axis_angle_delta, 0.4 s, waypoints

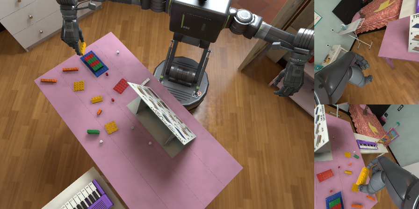R 457 -479 375, 0 1 -100, 97 25 0, 38, tips 17 11 125, 16 82 125, 6 45 63, -10 43 56, -22 42 50. L 390 428 409, 0 -1 -100, -97 -25 0, 26, tips 15 -26 124, 21 -67 126, 4 -67 125, -12 -68 122, -28 -70 109. Base. Camera 942 41 1223, -36 -9 -93, -31 95 3

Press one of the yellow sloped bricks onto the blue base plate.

right position: -9.6 -10.8 -1.9; rotation: 0.00 0.00 -1.00 28.9; gripper: 2.3; thumb: 0.2 3.4 -0.7; index: 0.3 -3.4 -0.8; middle: 0.0 0.0 0.0; ring: 0.0 -0.1 0.0; little: 0.1 0.0 0.0
left position: -0.1 0.0 0.0; rotation: -0.32 0.93 0.16 0.1; thumb: 0.0 0.0 0.0; index: 0.0 0.0 0.0; middle: 0.0 0.0 0.0; ring: 0.0 -0.1 0.0; little: 0.0 0.0 0.0
base: 0.0 0.0 0.0
